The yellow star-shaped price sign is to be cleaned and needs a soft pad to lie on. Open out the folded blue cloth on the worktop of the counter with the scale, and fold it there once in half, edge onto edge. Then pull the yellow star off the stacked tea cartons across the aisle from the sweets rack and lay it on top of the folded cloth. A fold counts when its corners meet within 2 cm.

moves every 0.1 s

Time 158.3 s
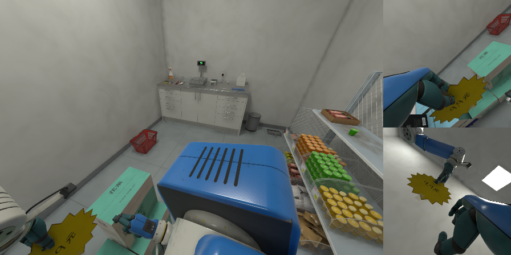C533 R434636301405526516475403504028t516517606i516577608m506544574e549612327 L412601278513599495593486467000t515460624i521449625m504448625e393557193 E430532

B500448501
B501450500
B501452500
B500456500
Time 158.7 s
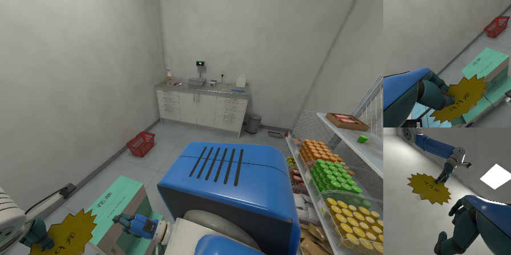C533 R434636300405526516475403504028t516517606i516577608m506544574e549612328 L412601278513599495593486467000t515460624i521449625m504448625e393557193 E430532

B500459500
B500461500
B500464501
B501468501
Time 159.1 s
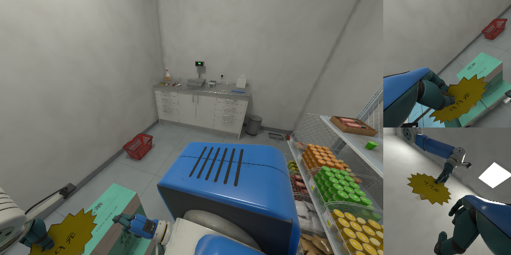C533 R434636300405526516475403504028t516517606i516577608m506544574e549612328 L412601278513599495593486467000t515460624i521449625m504448625e393557193 E430532

B501471500
B500475500
B500479500
B500482500
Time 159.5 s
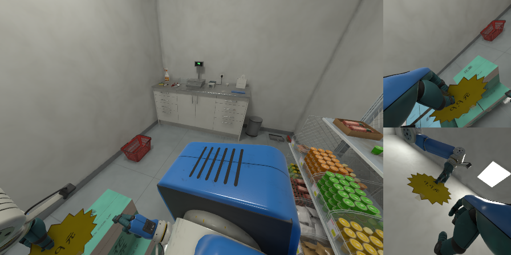C533 R434636300405526516475403504028t516517606i516577608m506544574e549612329 L412601278513599495593486467000t515460624i521449625m504448625e393556194 E430532

B500485500
B500489500
B500493500
B500496500
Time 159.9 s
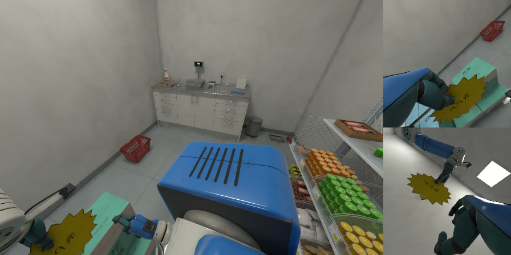C533 R433636300405526516475403504028t516517606i516577608m506544574e549612329 L412601278513599495593486467000t515460624i521449625m504448625e393556194 E430532

hold
B500497500
B500492500
B500488500
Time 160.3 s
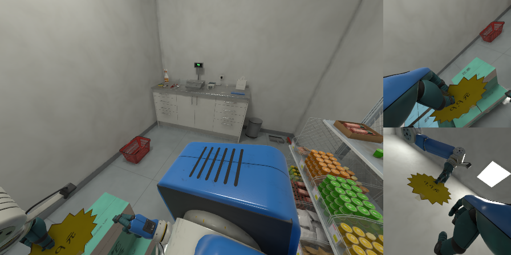C532 R434636302405526516475403504028t516517606i516577608m506544574e550612332 L413601279514599496593486467000t515460624i521449625m504448625e394557197 E430532

B500484500
B500480500
B500476500
B500473500
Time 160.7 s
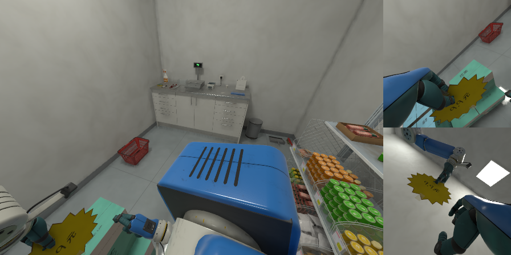C532 R434636301405526516475403504028t516517606i516577608m506544574e550612330 L413601279513599496593486467000t515460624i521449625m504448625e394557196 E430532

B500470500
B500466500
B500462500
B500459500
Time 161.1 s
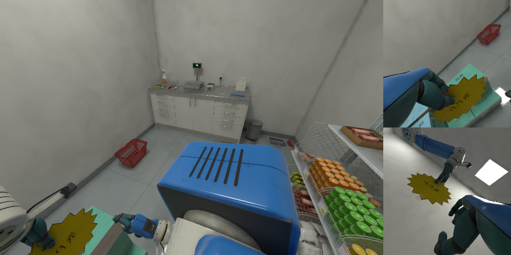C532 R434636301405526516475403504028t516517606i516577608m506544574e549612330 L413601279513599496593486467000t515460624i521449625m504448625e394557195 E430532

B500455500
B500452500
B500449500
B500447500
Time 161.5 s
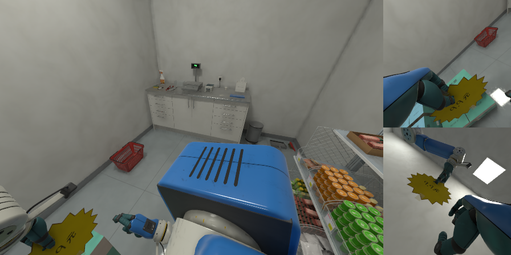C532 R434636301405526516475403504028t516517606i516577608m506544574e549612329 L413601278513599495593486467000t515460624i521449625m504448625e393557194 E430532

B500444500
B500441500
B500439500
B500435500
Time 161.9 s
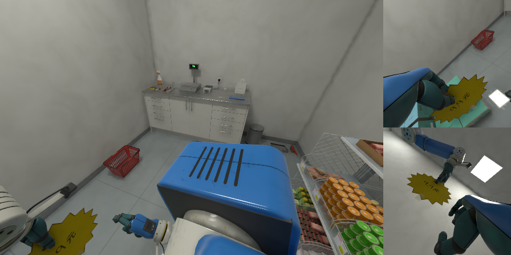C532 R434636301405526516475403504028t516517606i516577608m506544574e549612328 L413601279513599496593486467000t515460624i521449625m504448625e393557194 E430532

B500434500
B500433500
B500431500
B500428499
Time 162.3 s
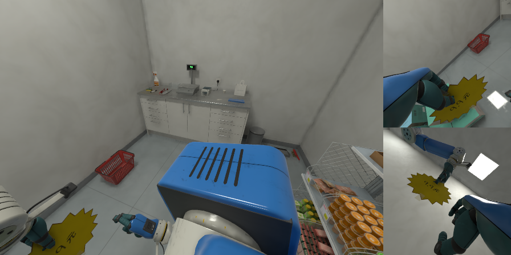C532 R434636301405526516475403504028t516517606i516577608m506544574e549612328 L413601278513599495593486467000t515460624i521449625m504448625e393557193 E430532

B500428499
B500426500
B500425500
B500425500
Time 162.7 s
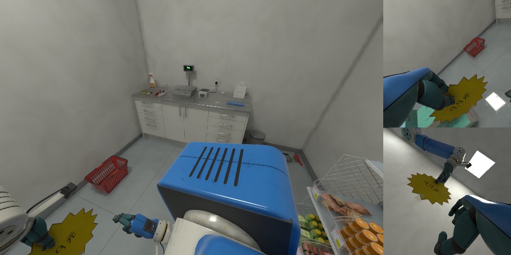C532 R434636301405526516475403504028t516517606i516577608m506544574e548612327 L413601278513599495593486467000t515460624i521449625m504448625e393557193 E430532

B500425500
B500424500
B500423500
B500424500
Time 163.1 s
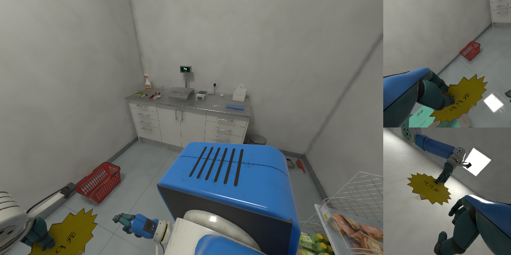C532 R434636301405526516475403504028t516517606i516577608m506544574e548612327 L413601278513599495593486467000t515460624i521449625m504448625e393557193 E430532

B500424500
B500424500
B500424500
B500426500
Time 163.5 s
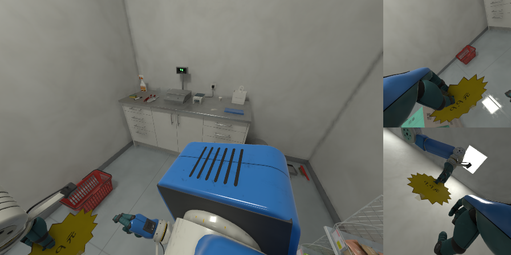C532 R434636301405526516475403504028t516517606i516577608m506544574e548612327 L413601278513599495593486467000t515460624i521449625m504448625e393557192 E430532

B500427499
B500428499
B500429500
B500431500
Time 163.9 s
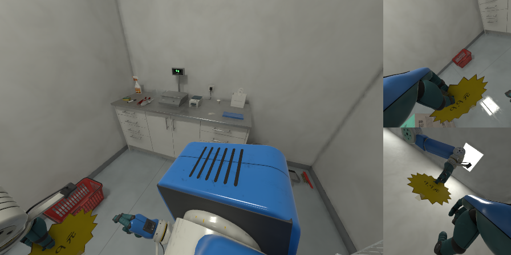C533 R434636301405526516475403504028t516517606i516577608m506544574e548612327 L412601278513599495593486467000t515460624i521449625m504448625e393557192 E430532

B500432500
B500434500
B500437500
B500439500
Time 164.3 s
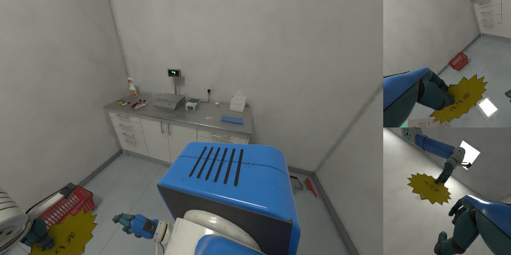C533 R434636301405526516475403504028t516517606i516577608m506544574e548612327 L412601278513599495593486467000t515460624i521449625m504448625e393557192 E430532

B500442500
B500445500
B500447500
B500450500
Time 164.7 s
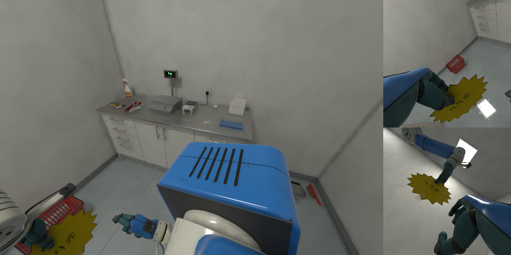C533 R434636300405526516475403504028t516517606i516577608m506544574e549612328 L412601278513599495593486467000t515460624i521449625m504448625e393557193 E430532

B500454500
B500456500
B500459500
B500462500
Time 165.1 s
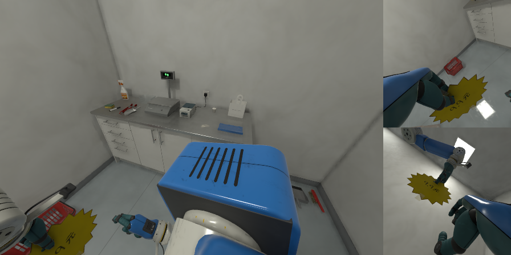C533 R434636300405526516475403504028t516517606i516577608m506544574e549612328 L412601278513599495593486467000t515460624i520449625m504448625e393557193 E430532

B500466500
B500470500
B500474500
B500478500
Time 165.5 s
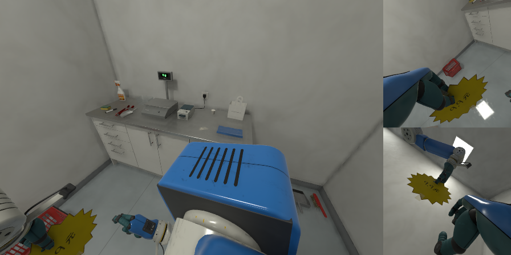C533 R433636300405526516475403504028t516517606i516577608m506544574e549612328 L412601277513599495593486467000t515460624i521449625m504448625e393556193 E430532

B500481500
B500485500
B500489499
B500493499
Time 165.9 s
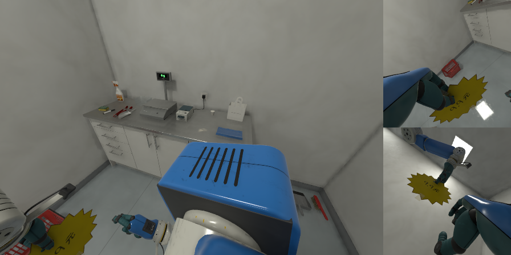C533 R433636300405526516475403504028t516517606i516577608m506544574e549612329 L412601277513599495593486467000t515460624i521449625m504448625e393557194 E430532

hold
hold
hold
B501499499
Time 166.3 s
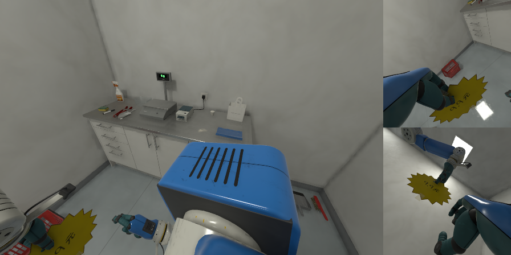C532 R434636301405526516475403504028t516517606i516577608m506544574e550612330 L412601278513599495593486467000t515460624i521449625m504448625e394557196 E430532

B503498495
B506495489
B509492482
B513488475
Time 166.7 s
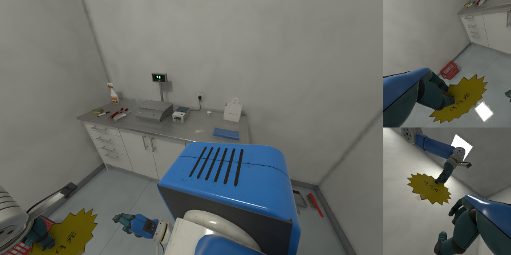C532 R434636302405526516475403504028t516517606i516577608m506544574e549612332 L412601279513599496593486467000t515460624i521449625m504448625e395557196 E430532

B517486468
B520483462
B523480456
B526477450
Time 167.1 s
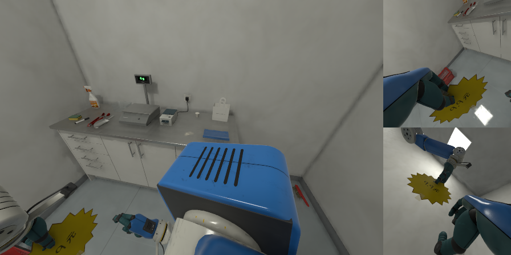C532 R434636301405526516475403504028t516517606i516577608m506544574e549612331 L412601279513599496593486467000t515460624i521449625m504448625e396557194 E430532

B529475445
B531472439
B533469434
B535468430
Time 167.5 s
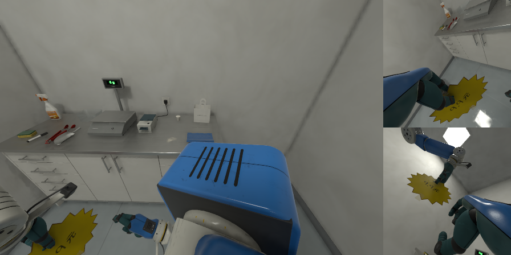C532 R434636302405526516474403504028t516517606i516577608m506544574e549612331 L413601279513599496593486467000t515460624i521449625m504448625e397557192 E430532

B537466427
B539464424
B541462420
B541462418
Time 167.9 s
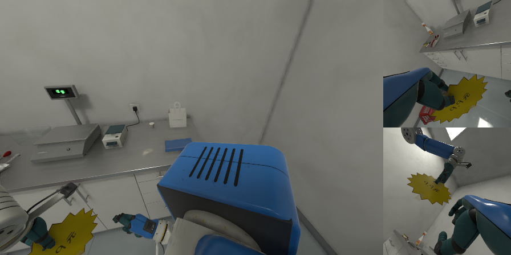C532 R434636301405526516474403504028t516517606i516577608m506544574e549612330 L413601279514599495593486467000t515460624i520449625m504448625e397557191 E430532

B541461417
B542460416
B542460416
B543459414
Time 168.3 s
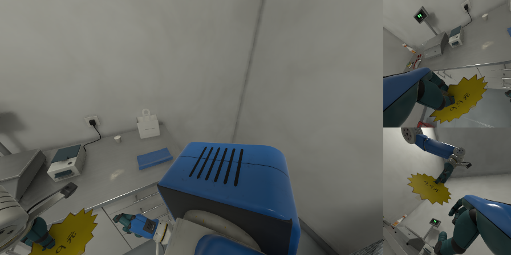C532 R434636301405526516474403504028t516517606i516577608m506544574e549612330 L413601278514599495593486467000t515460624i521449625m504448625e397557191 E430532

B542460416
B542461418
B541462418
B539463421
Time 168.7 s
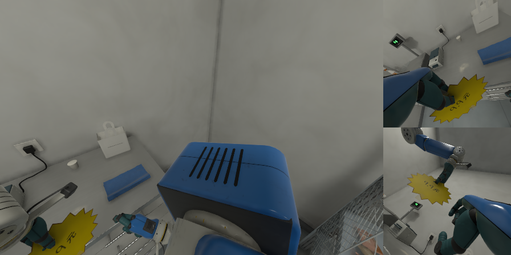C532 R434636301405526516474403504028t516517606i516577608m506544574e549612330 L413601278514599495593486467000t515460624i520449625m504448625e398556190 E430532

B539464423
B537466428
B535468431
B533470435
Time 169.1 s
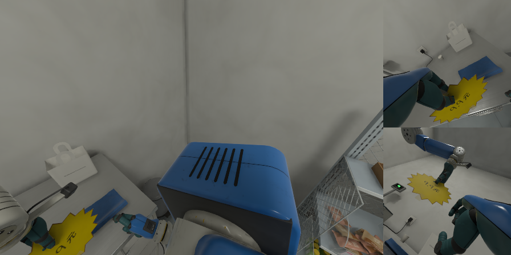C533 R434636301405526516474403504028t516517606i516577608m506544574e549612329 L413601278513599495593486467000t515460624i520449625m504448625e397556191 E430532

B531472439
B528474444
B526477450
B523480456
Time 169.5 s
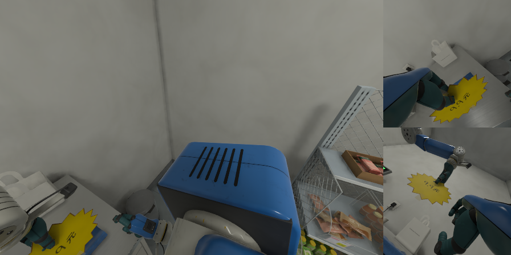C533 R434636301405526516475403504028t516517606i516577608m506544574e549612329 L413601278513599495593486467000t515460624i520449625m504448625e396556192 E430532

B519483462
B516486469
B513489475
B510492482
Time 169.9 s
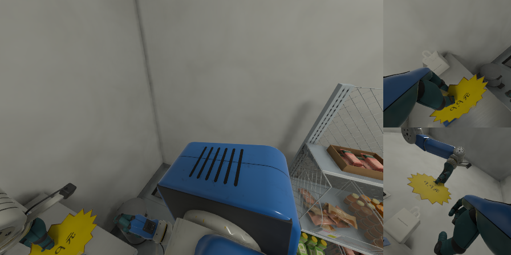C533 R434636300405526516475403504028t516517606i516577608m506544574e549612329 L412601278513599495593486467000t515460624i520449625m504448625e395556193 E430532

B506495489
B503498495
hold
hold
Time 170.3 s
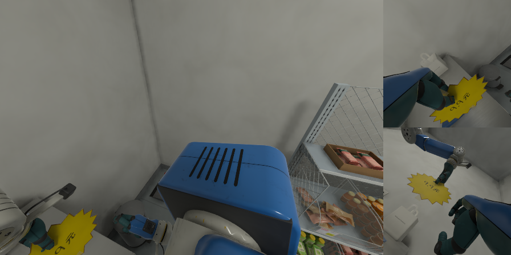C533 R434636300405526516475403504028t516517606i516577608m506544574e550612330 L412601278513599495593486467000t515460624i520449625m504448625e394557195 E430532

hold
hold
hold
E502500
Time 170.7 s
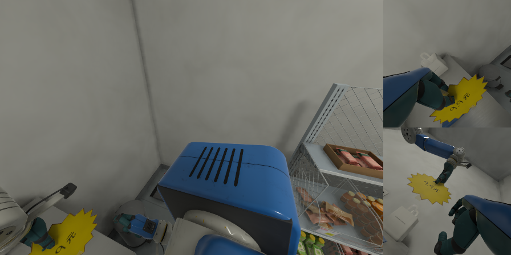C532 R434636301405526516475403504028t516517606i516577608m506544574e550612331 L413601278513599495593486467000t515460624i520449625m504448625e394557196 E430532

E515505
E541514
E575525
E607535
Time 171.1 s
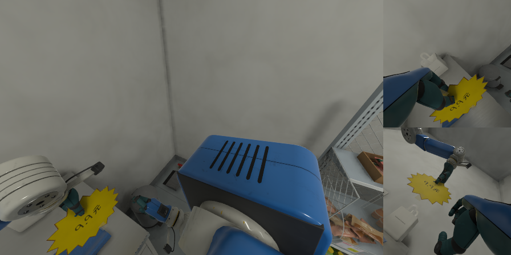C536 R449635313410526535476403509028t516517606i516577608m506544574e569611320 L424599295512599493585486450000t515460624i520449625m504448625e390555218 E441536

E632543
E647548
E650549
E642547
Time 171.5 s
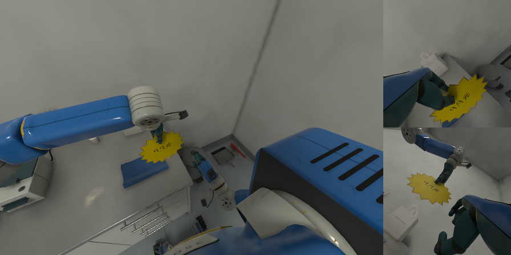C548 R508631329446526580486403521028t516517606i516577608m506544574e609606265 L477595328506599487540486410000t515460624i520449625m504448625e404551286 E477547

E622540
E593530
E557519
hold
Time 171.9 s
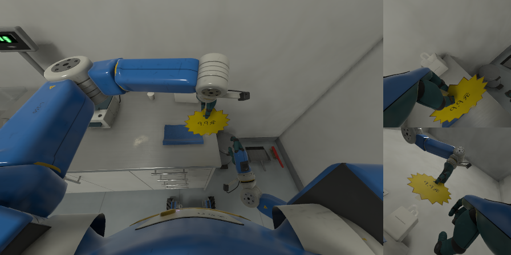C555 R544628320481526595495403525028t516517606i516577608m506544574e614604223 L515593332500599486503486401000t515460624i520449625m504448625e432548319 E499555

hold
hold
hold
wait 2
L494504504497500500500
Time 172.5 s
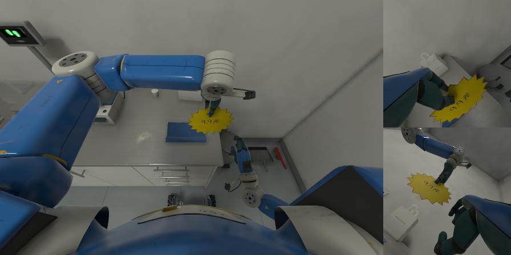C556 R546628319483526595495403525028t516517606i516577608m506544574e614604220 L517593332500599486501486401000t515460624i520449625m504448625e434548321 E500555

L488510510493500500500
L481518518488500500500
L475524524484500500500
L473527526482501499500
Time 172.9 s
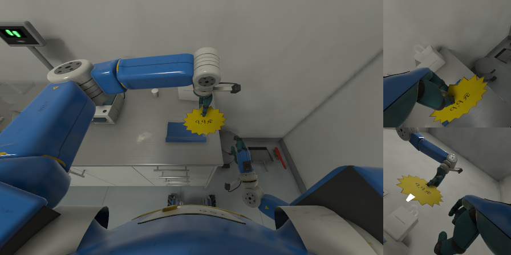C555 R546628319483526595495403525028t516517606i516577608m506544574e614604221 L511600338500595470501470405000t515460624i520449625m504448625e427553319 E500555

L472528527482501499500
L473527526482500500500
L474528525482500500500
L478528521484500500500
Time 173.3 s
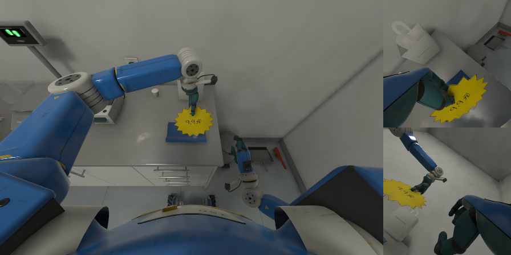C556 R546628319483526595495403525028t516517606i516577608m506544574e614604220 L500612349500583445500445417000t515460624i520449625m504448626e424560317 E500555

L481528516485500500500
L486527511487500500500
L490528508488500500500
L493528505488500500500
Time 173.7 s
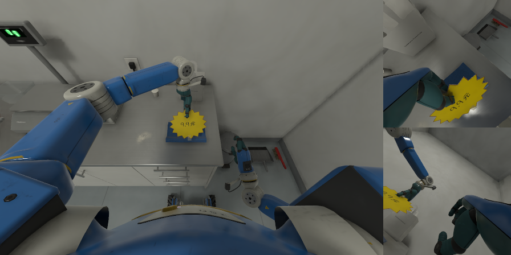C556 R546628319483526595495403525028t516517606i516577608m506544574e614604220 L494624354500570428500428430000t515460624i520449625m504448626e429567317 E500555

L494528504488500500500
L495527503488500500500
L495525503490500500500
L496520502495500500500
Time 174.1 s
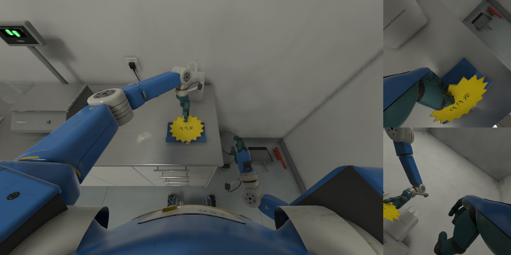C556 R546628319483526595495403525028t516517606i516577608m506544574e614604220 L491636355500555417500417445000t515460624i520449625m504448626e441572317 E500555

L497515501
L498512501
L498512501
L499511501
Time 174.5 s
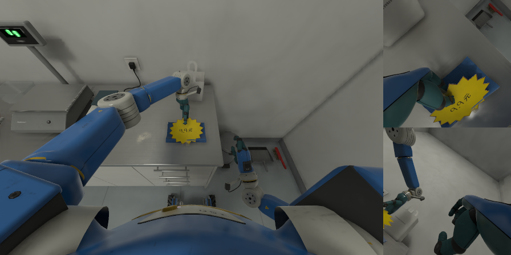C556 R546628319483526595495403525028t516517606i516577608m506544574e614604220 L491642357500555416500416445000t515460624i520449625m504448626e445575316 E500555

L499510501
L499506500
hold
L499499499500500500500
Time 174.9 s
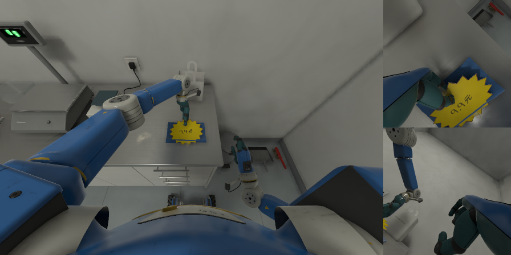C556 R546628319483526595495403525028t516517606i516577608m506544574e614604220 L491646357500555416500416445000t515460624i520449625m504448626e448576316 E500555

hold
hold
Lt501492497i500505498
Lt500497499i500502499m500501499
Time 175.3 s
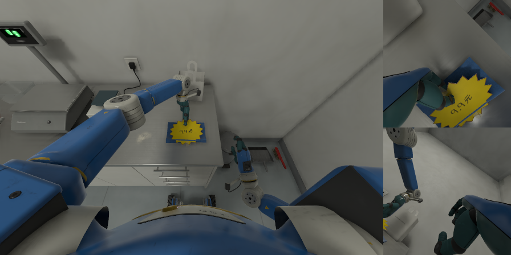C556 R546628319483526595495403525028t516517606i516577608m506544574e614604220 L491646357500554416500416446000t515460624i521449625m504448626e448576316 E500555

Lt500501500i500499500m500499500
Lt500503500i500497500m500497500
Lt500505500i500495500m500495500
Lt500509500i500490500m500491500
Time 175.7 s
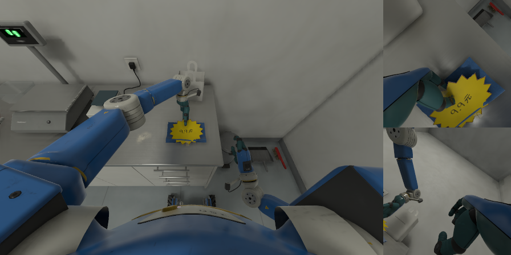C556 R546628319483526595495403525028t516517606i516577608m506544574e614604220 L491646357500555416500416445002t515463624i521446625m504445626e448576316 E500555

Lt500506500i500490499m500493499
Lt500503500i500492499m500496500
Li500496500
Li500501501
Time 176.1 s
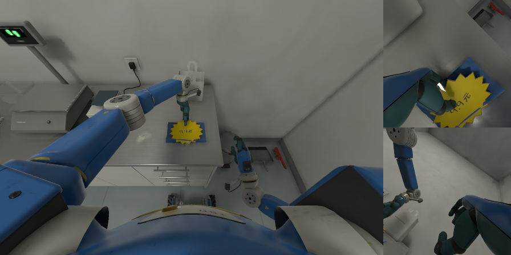C556 R546628319483526595495403525028t516517606i516577608m506544574e614604220 L491646357500555416500416445017t515468624i521435625m504438625e448576316 E500555

Li500503501
hold
hold
hold
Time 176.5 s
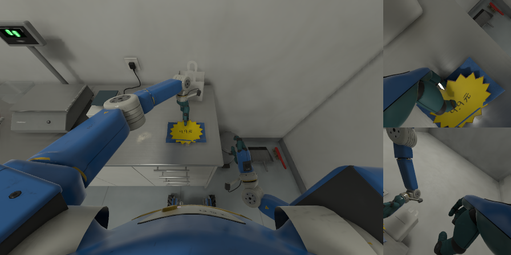C556 R546628319483526595495403525028t516517606i516577608m506544574e614604220 L491646357500555416500416445015t515468624i521438626m504438626e448576316 E500555

Lt500496500i500506500m500505500
L499500498
Lt500496500i500506499m500506499
L499501499t500496500i500507499m500506499
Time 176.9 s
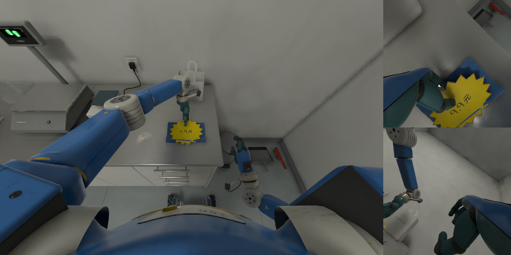C556 R546628319483526595495403525028t516517606i516577608m506544574e614604220 L491646357500554416500416446005t515464624i521445625m504444625e448576316 E500555

Lt500496500i500505500m500505500
L499500499t500496500i500504500m500504500
Lt500496500m500503500
Lt500498499m500500499
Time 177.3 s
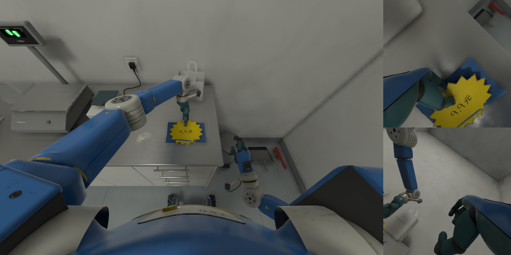C556 R546628319483526595495403525028t516517606i516577608m506544574e614604220 L491647357500554416500416446000t515462625i521448626m504448625e449576316 E500555

Lt501494498i500505498m500501499
Lt501490496i499507497m500502498
hold
Li499507498m500503499
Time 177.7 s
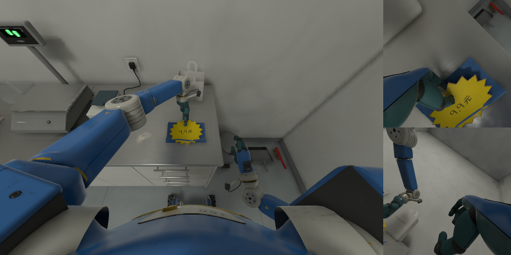C556 R546628319483526595495403525028t516517606i516577608m506544574e614604220 L491647357500554416500416446000t515460624i520449625m504448625e449576316 E500555

hold
Li500507497
hold
L499498499
